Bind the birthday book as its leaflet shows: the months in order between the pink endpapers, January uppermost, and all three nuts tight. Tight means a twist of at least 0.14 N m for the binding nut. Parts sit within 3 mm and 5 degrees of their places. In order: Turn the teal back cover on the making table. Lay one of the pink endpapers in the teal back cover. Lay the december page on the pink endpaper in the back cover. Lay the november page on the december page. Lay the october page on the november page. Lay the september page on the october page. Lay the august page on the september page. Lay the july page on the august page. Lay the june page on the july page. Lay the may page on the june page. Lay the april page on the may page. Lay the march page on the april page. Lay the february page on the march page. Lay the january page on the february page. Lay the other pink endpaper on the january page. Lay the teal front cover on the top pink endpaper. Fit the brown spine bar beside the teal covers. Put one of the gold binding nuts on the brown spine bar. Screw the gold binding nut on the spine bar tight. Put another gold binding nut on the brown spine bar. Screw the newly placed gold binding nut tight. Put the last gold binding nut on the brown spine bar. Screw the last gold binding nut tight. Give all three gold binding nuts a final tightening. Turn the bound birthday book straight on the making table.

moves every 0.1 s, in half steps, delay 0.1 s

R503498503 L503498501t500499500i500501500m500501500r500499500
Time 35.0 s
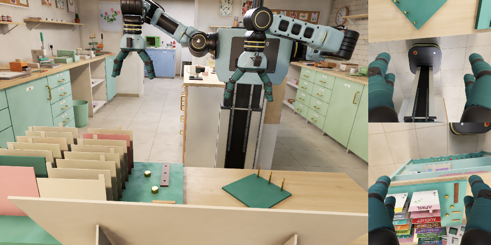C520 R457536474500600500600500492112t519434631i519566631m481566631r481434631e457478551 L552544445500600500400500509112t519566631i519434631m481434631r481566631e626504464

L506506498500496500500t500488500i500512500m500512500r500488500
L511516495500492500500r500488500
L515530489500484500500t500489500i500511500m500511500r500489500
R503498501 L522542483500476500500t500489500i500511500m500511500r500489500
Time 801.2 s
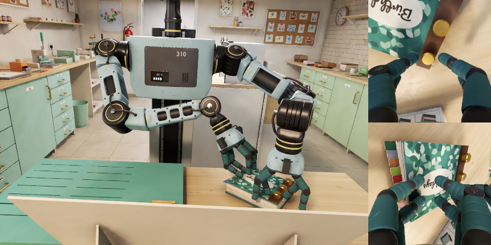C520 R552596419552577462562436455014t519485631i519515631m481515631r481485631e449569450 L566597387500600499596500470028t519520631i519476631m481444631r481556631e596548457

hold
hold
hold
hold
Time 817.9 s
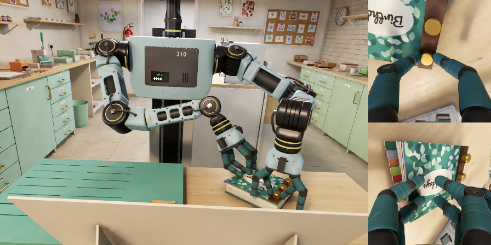C520 R552596419552577462562436455014t519485631i519515631m481515631r481485631e449569450 L565597388499600499586500449015t519512632i519481635m481444631r481556631e597547457

L498502501499508498500t500493496
L496502499499524498500t500489496
L494500500500538500500t499486496
L492500502500544500500t498486497
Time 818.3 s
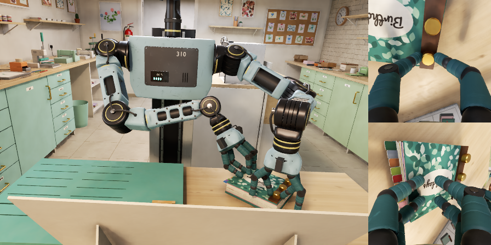C520 R552596419552577462562436455014t519485631i519515631m481515631r481485631e449569450 L565597388500600499582500443014t519513631i519482635m481444631r481556631e597547457

L492500502500538500500t497486497
Lt497485496
L496502501500512500500t499484494
Rr500480504 L496502501t501484492
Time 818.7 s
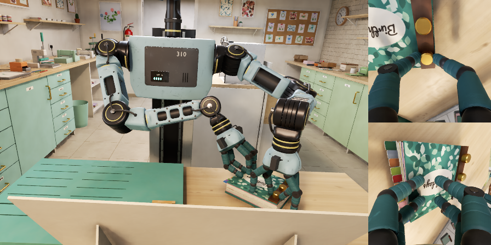C520 R552596419552577462562436455014t519485631i519515631m481515631r481485631e449569450 L564597388500600500570500428013t517510633i519481635m481444631r481556631e597547457

Lt502485492
Rt501486503 Lt503488493
L495502504498502501500t503490493
L493502504498516501500t502492493
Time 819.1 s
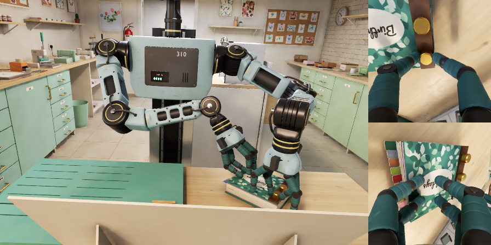C520 R552596419552577462562436455014t519485631i519515631m481515631r481485631e449569450 L564597388500600500569500427014t519509632i519480635m481444631r481556631e597547457

L494500506498530501500t500491493
L494500506500540500500t498489494
L494500506500544500500t496487495
L495502506500532500500t494486496
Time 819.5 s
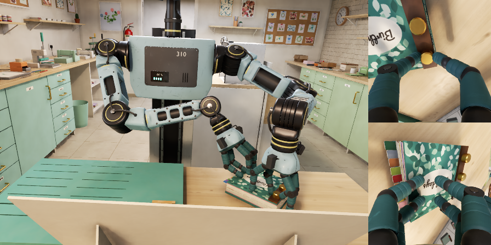C520 R552596419552577462562436455014t519485631i519515631m481515631r481485631e449569450 L563597388499600499556500417014t520511630i519481635m481444631r481556631e597547457

L495502504500518500500t494488498
Lt496489499
Lt500488498
Lt506487496
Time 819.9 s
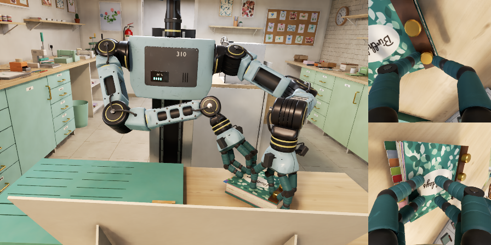C520 R552596419552577462562436455014t519485631i519515631m481515631r481485631e449569450 L563596389499600499546500411013t514510632i519480635m481444631r481556631e597546457

Lt507488494
Lt501510499i500498500
Rt500486503 L499504504t497508497i500497500
Lt495508496i500495500
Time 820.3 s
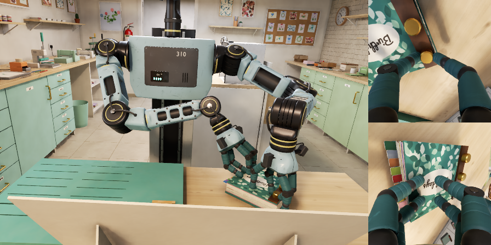C520 R552596419552577462562436455014t519485631i519515631m481515631r481485631e449569450 L563597389499600499546500411018t518514632i519480635m481444631r481556631e597546457

Lt495510499i500495500
Lt498506502i500498500
Lt502501503i500501499
Lt504497501i500500498
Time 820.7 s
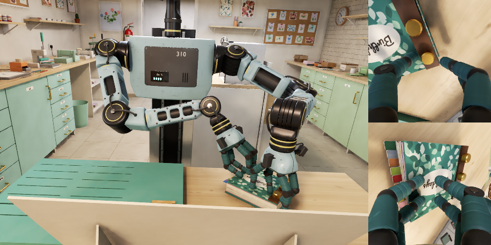C520 R552596419552577462562436455014t519485631i519515631m481515631r481485631e449569450 L563597389499600499546500411032t513523631i519475635m481444631r481556631e597546457

Lt504497499i500498498
Lt503498499i500498498
Li500500498
hold
Li500501499
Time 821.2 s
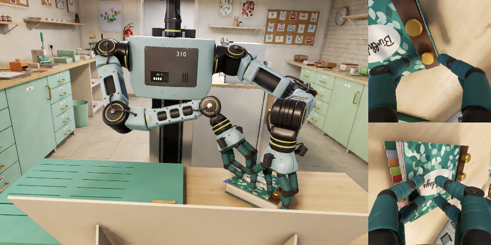C520 R552596419552577462562436455014t519485631i519515631m481515631r481485631e449569450 L563597389499600499546500411028t518520631i519475632m481444631r481556631e597546457

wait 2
L501500497500488500500
L501500497500476500500
L503500497500462500500
L505500496500454500500
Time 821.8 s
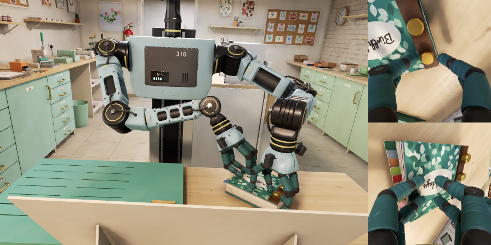C520 R552596419552577462562436455014t519485631i519515631m481515631r481485631e450569450 L563597389499600499553500415027t518520631i519476631m481444631r481556631e597546457

L505500496500446500500
L505500496500442500500
L507500496500440500500
L509500495500440500500
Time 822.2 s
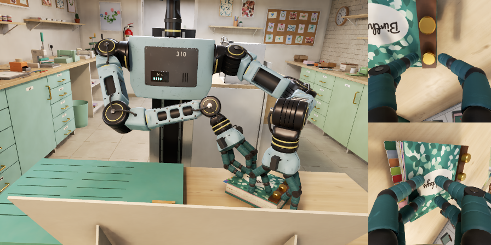C520 R552596419552577462562436455014t519485631i519515631m481515631r481485631e450569450 L564597388499600499573500432027t518520631i519476631m481444631r481556631e597547457

L509500495500444500500
L508502498500448500500
L506502498500456500500
L506500498500464500500
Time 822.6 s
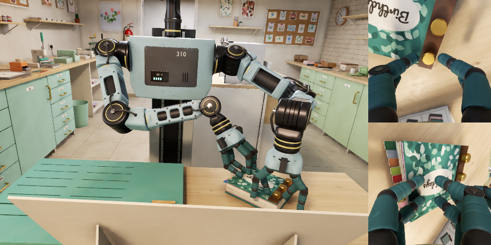C520 R552596419552577462562436455014t519485631i519515631m481515631r481485631e450569450 L565597388500600499593500463027t518520631i519476631m481444631r481556631e597548457

L504500499500478500500
hold
hold
hold
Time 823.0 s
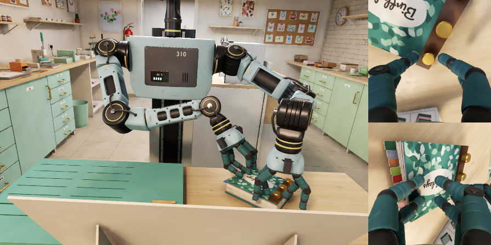C520 R552596419552577462562436455014t519485631i519515631m481515631r481485631e450569450 L566597388500600499597500475027t518520631i519476631m481444631r481556631e597548457

Rt499486503
hold
Lt500490500i500506501
hold
Li500507501
Lt501493499i500508500
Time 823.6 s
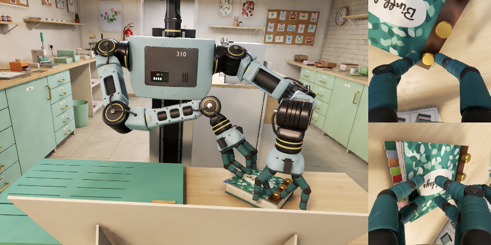C520 R552596419552577462562436455014t519485631i519515631m481515631r481485631e450569450 L566597388500600499597500475017t518513632i519480632m481444631r481556631e597548457

Lt501490497i500509499
Lt501488496i500510498
Lt501486494i500510498
Lt501484493
Lt500483492
Lt500481490
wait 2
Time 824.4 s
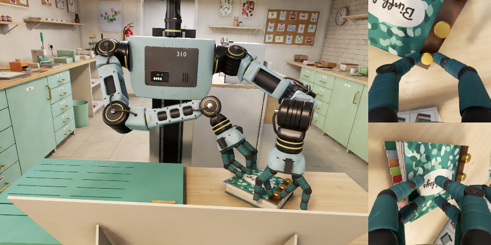C520 R552596419551577462562436454014t519485631i519515631m481515631r481485631e449569450 L567597387500600499597500475014t519511632i519481634m481444631r481556631e597548457

L492500502500514500500
L490500503500530500500
L489500504500542500500
L489500504502544499500
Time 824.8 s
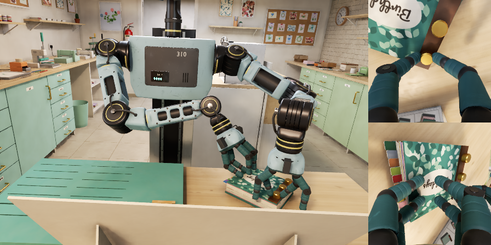C520 R552596419551577462562436454014t518485631i519515631m481515631r481485631e449569450 L566597387500600499594500465013t519510631i519481634m481444631r481556631e597548457

Rr500480503 L490500503499532498500
L494500502499518498500
hold
hold
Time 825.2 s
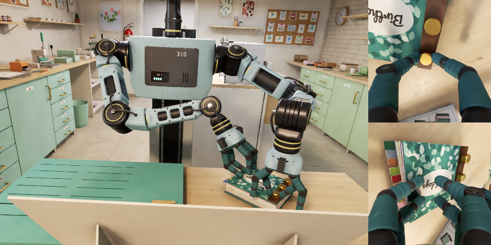C520 R552596419551577462562436454014t518485631i519515631m481515631r481485631e450569450 L565597387500600499587500450013t519509631i519480634m481444631r481556631e597547457

Rt501487502
Rt501487502
Rt501487503 L495500504500508500500
Rr500480504 L493500504500524500500
L491500505500538500500
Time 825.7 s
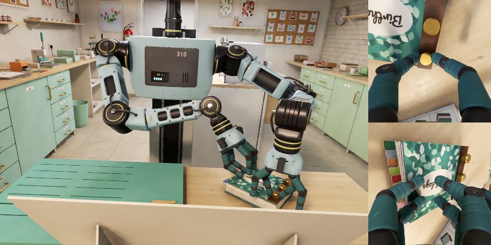C520 R552596419551577462562436454014t518485630i519515631m481515631r481485631e450569450 L565597387500600499586500449013t519509631i519479634m481444631r481556631e597547457

L491500505500546500500
L492500507499540498500
hold
Rt502487504
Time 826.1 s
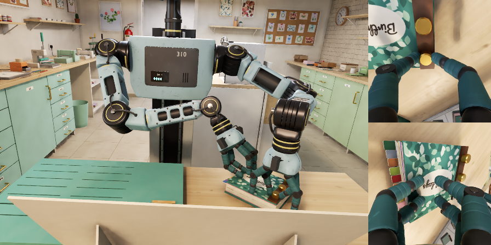C520 R552596419551577462562436454014t518485630i519515631m481515631r481485631e450569450 L564597388499600499571500430013t520509631i519479634m481444631r481556631e597547457

hold
hold
hold
L495498506502516499500
L494498506502532499500
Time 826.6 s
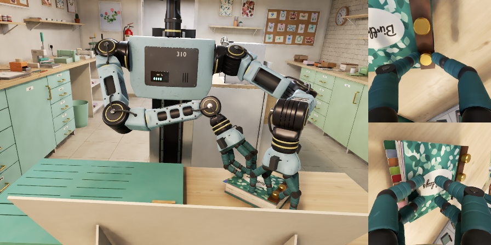C520 R552596419551577462562436454014t519485631i519515631m481515631r481485631e449569450 L564597388500600499569499428013t520509631i519479634m481444631r481556631e597547457

L492498509500544500500
L492498509500544500500
L494498508500532500500
Lt499501500
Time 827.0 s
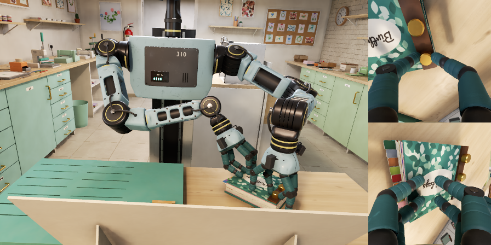C520 R552596419551577462562436454014t519485631i519515631m481515631r481485631e449569450 L563597388499600499553500415013t520509631i519479634m481444631r481556631e597546457

Rr500480504 L497498505499508498500t497501501
Rr500480505 Lt496501501
Rt501486504 L500500500t496496499
Lt498492497
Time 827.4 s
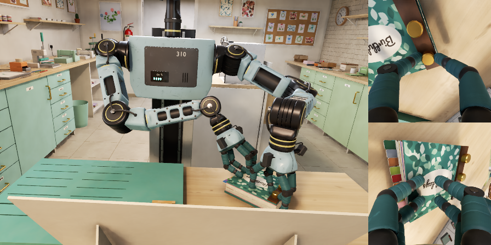C520 R552596419551577462562436455014t519485631i519515631m481515631r481485631e449569450 L563597389499600499547500412015t518513632i519482634m481444631r481556631e598546458

Rr500480504 Lt500511499i500492500
Lt502510498
Lt503510498i500492500
Lt502505500i500496499
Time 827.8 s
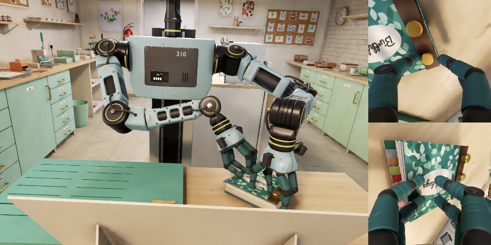C520 R552596419551577461562436455014t519485632i519515631m481515631r481485632e450569450 L563597389500600499546499411026t516520631i519478634m481444631r481556631e597546457

Lt501500501i500500498
Lt500497501
Rt501486503 Lt500496500i500502498
hold
hold
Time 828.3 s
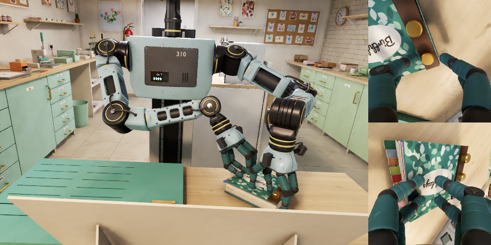C520 R552596419551577461562436455014t519485632i519515631m481515631r481485632e450569450 L563597389500600499546499411029t518521631i519476632m481444631r481556631e597546457

Rr500480503
Lt500499500
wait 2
L502500499500488500500
Rt501486502 L501500497500476500500
L503500495500462500500
L503500495500454500500
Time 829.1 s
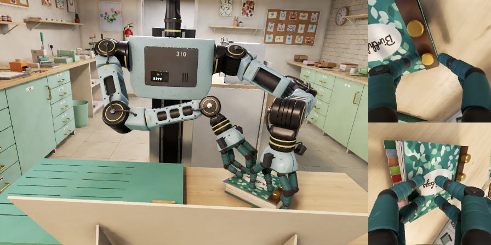C520 R552596419552577462562436455014t519485631i519515631m481515631r481485631e449569450 L563597389500600499549499413027t518520631i519476631m481444631r481556631e597546457

Rt501486503 L505500494500448500500
L505500494500446500500
L505500494500444500500
L507500496500442500500
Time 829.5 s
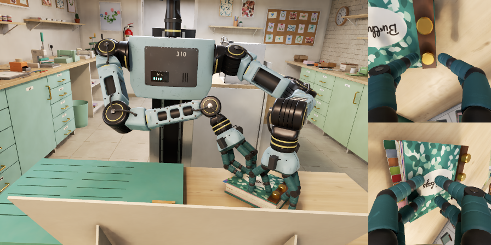C520 R552596419551577461562436454014t519485631i519515631m481515631r481485631e450569450 L564597388500600499573499431027t518519631i519476631m481444631r481556631e597547457

L507500496500444500500
L508500498500450500500
L508502498500458500500
L506502498500466500500
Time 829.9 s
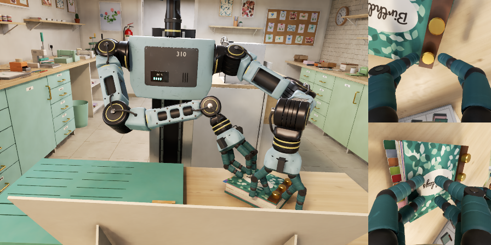C520 R552596419551577461562436454014t519485631i519515631m481515631r481485631e450569450 L565597388500600499591500458027t518519631i519476631m481444631r481556631e596548457

L504500499500478500500
hold
Rt501486504
hold
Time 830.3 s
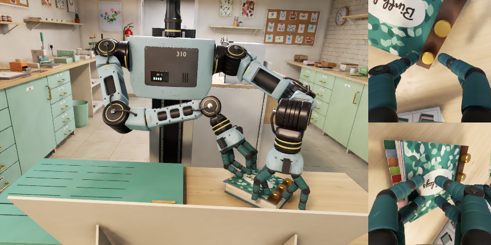C520 R552596419551577461562436454014t519485631i519515631m481515631r481485631e450569450 L566597387500600499596500472027t518519631i519476631m481444631r481556631e596548457

Rt500486504
hold
Lt500490500i500506501
hold
Li500506501
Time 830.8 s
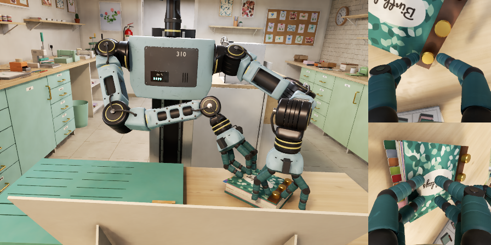C520 R552596419552577462562436455014t519485631i519515631m481515631r481485631e449569450 L566597387500600499596499473020t518515632i519479632m481444631r481556631e596548457

Lt500494499i500508500
Lt500491498
Lt501489496i500509499
Lt501487495i500509499
Lt501486493
Rt500485503 Lt500485492
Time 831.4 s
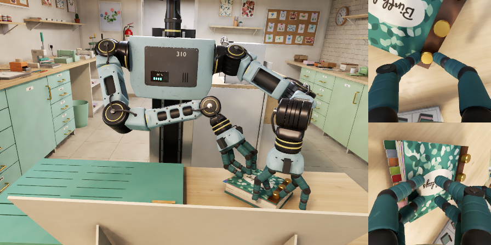C520 R552596419552577462562436455014t519485631i519515631m481515631r481485631e449569450 L566597387500600499596500472014t519511632i519481634m481444631r481556631e596548457

Lt499484491
hold
Rr500481504
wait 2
L492502502500514500500
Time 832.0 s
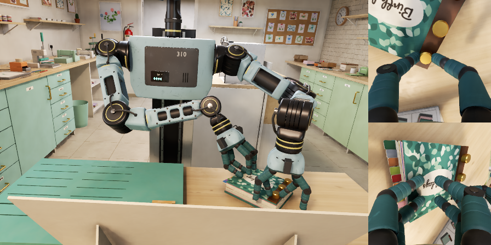C520 R552596419551577462562436454014t519485631i519515631m481515631r481485631e449569450 L566597387500600499596500472014t518509631i519479635m481444631r481556631e596548457

L490502503500528500500
L489502504500540500500
Rt500485504 L489500504500542500500
L490500503500532500500
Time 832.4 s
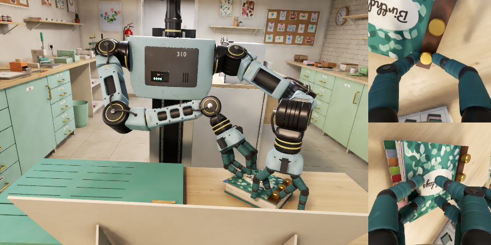C520 R552596419551577462562436454014t519485631i519515631m481515631r481485631e449569450 L565597387500600499591500458014t518510631i519479635m481444631r481556631e596548457

hold
hold
hold
hold
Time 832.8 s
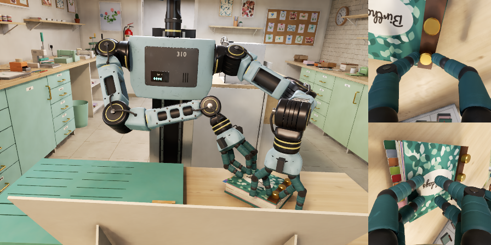C520 R552596419551577462562436454014t519485631i519515631m481515631r481485631e449569450 L565597388500600499586500449014t519509630i519479635m481444631r481556631e597547457

L492500502500514500500
L490500503500528500500
L489500504500540500500
Rt500486503r500482504 L489498504500542500500
L490498503500532500500
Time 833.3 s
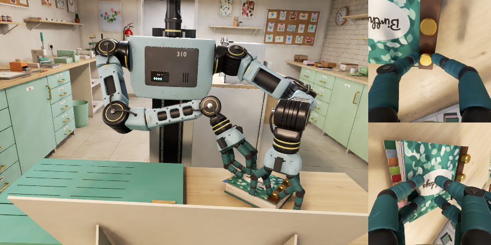C520 R552596419551577462562436454014t519485631i519515631m481515631r481485631e449569450 L565597388500600500579500439014t519509630i519479635m481444631r481556631e597547457

hold
hold
hold
L494500502
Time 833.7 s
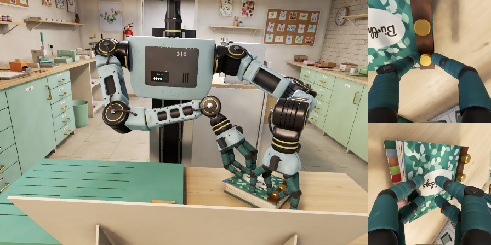C520 R552596419551577462562436454014t519485631i519515631m481515631r481485631e449569450 L564597388500600500570500428013t519509630i519479635m481444631r481556631e597547457

hold
Rr500483504 Lt500512500i500497500
Lt500509498i500496500
Lt500508497i500494500
Lt500509499i500497499
Lt500506502i500499498
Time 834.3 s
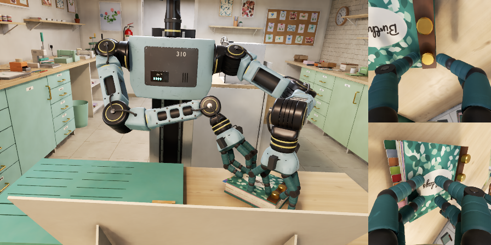C520 R552596419551577462562436454014t519485631i519515631m481515631r481485631e450569450 L563597388500600500569500428025t519517628i519476635m481444631r481556631e597547457

Lt500503503i500499498
Li500500498
Li500501498
hold
hold
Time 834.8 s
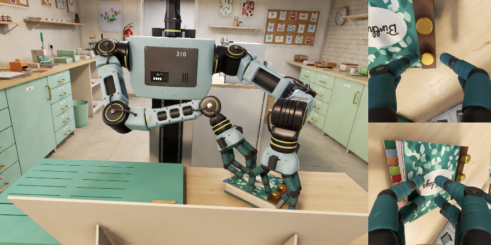C520 R552596419551577462562436454014t519485631i519515631m481515631r481485631e450569450 L563597388500600500570500428031t519523631i519475632m481444631r481556631e597547457

L503500501
L503498503500498500500
L507496508500494500500
L510496512500490500500
L513496515500484500500
Rt500486502 L515498516500476500500
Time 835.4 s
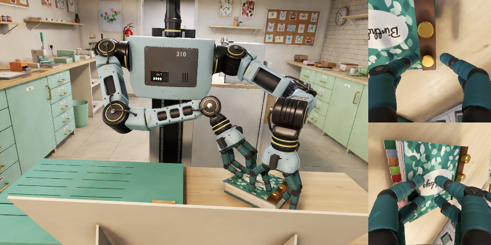C520 R552596419551577462562436454014t519485631i519515631m481515631r481485631e450569450 L564596389500600499571500430030t519523631i519476631m481444631r481556631e598547458

L520500517500468500500
L520502517500464500500
L522504516500460500500
L522504516500458500500
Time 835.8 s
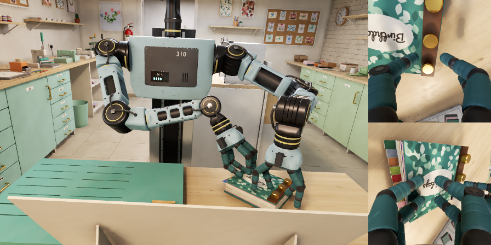C520 R552596419551577461562436454014t519485631i519515631m481515631r481485631e450569450 L567596392500600499582500442030t519523631i519476631m481444631r481556631e600546461

Rt500486503 L520504517500458500500
L517502516500462500500
L514504512500470500500
L511504507502478499500
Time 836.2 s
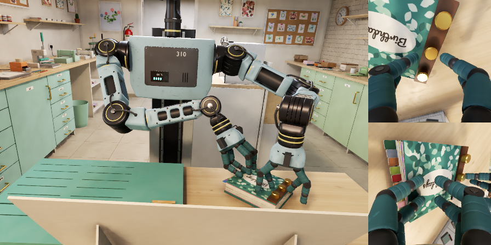C520 R552596419551577461562436454014t519485631i519515631m481515631r481485631e450569450 L570596395500600499593499463030t519523631i519476631m481444631r481556631e603546464

Rr500483503
Rt500487504
L500500500500498500500
hold
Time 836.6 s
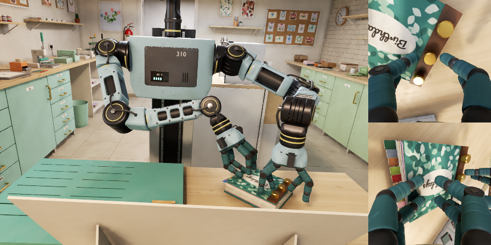C520 R552596419551577461562436454014t519485631i519515631m481515631r481485631e450569450 L572597396500600499596499472030t519523631i519476631m481444631r481556631e603546465

Rr500483504
hold
Lt500488500i500506501
hold
Lt500490500i500507501
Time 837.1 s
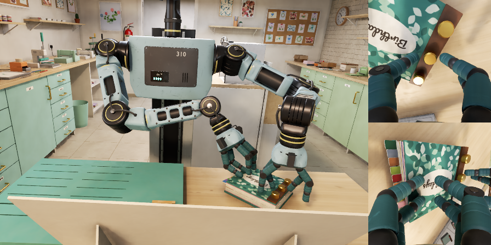C520 R552596419552577462562436454014t519485631i519515631m481515631r481485631e449569450 L572597396500600499596499473030t519522631i519476631m481444631r481556631e603546465

Lt499489499i500508499
Lt499487498i500509499
Lt499485497i500509498
Rt501486504 L496502501t499482494i500510498
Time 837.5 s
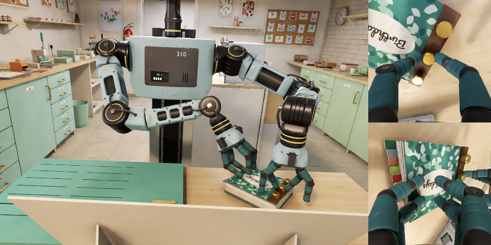C520 R552596419551577462562436454014t519485631i519515631m481515631r481485631e449569450 L572597396501600499596499473015t518513633i519482633m481444631r481556631e603546465

Lt500480491
hold
Lt501483491
Lt501485491i500512497
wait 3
L492500502501514502500t500496499
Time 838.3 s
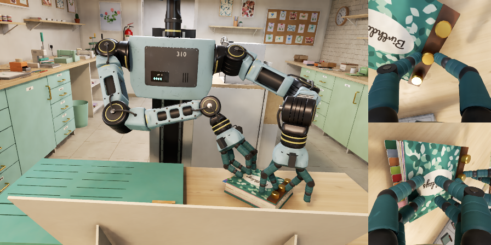C520 R552596419551577462562436454014t519485631i519515631m481515631r481485631e449569450 L572597396501600499596499472014t519512632i519482634m481444631r481556631e603546465

L490500503501528502500t500493498
L490500503500540500500t500490497
L490502503500542500500t499486495
L492502502500532500500t499482492
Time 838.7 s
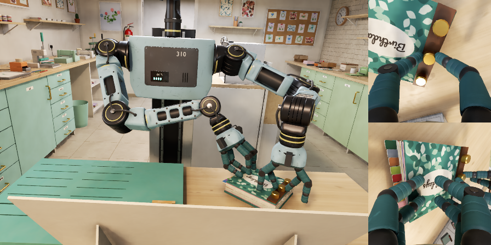C520 R552596419552577462562436455014t519485631i519515631m481515631r481485631e449569450 L571597396500600499591499458014t519514633i519483634m481444631r481556631e603546465

Rr500483503 Lt499479490
Lt498478489
Rt500486503
hold
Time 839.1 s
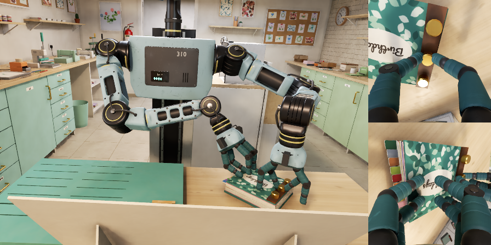C520 R552596419551577462562436454014t519485631i519515631m481515631r481485631e449569450 L572597396500600499586499449008t518509631i519485633m481444631r481556631e604545465

Lt500482491
Lt500503496i500492500
Rr500484503 Lt500508497i500493499
Lt500508497
Lt500512499i500492500
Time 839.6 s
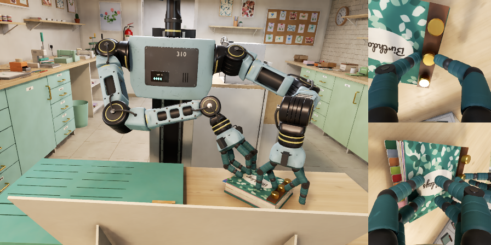C520 R552596419552577462562436454014t519485631i519515631m481515631r481485631e449569450 L571597396500600499586499448019t518515628i519480633m481444631r481556631e603546465

Lt500510501i500497500
Rt500486503 Lt501503503
Lt501497503i500500499
hold
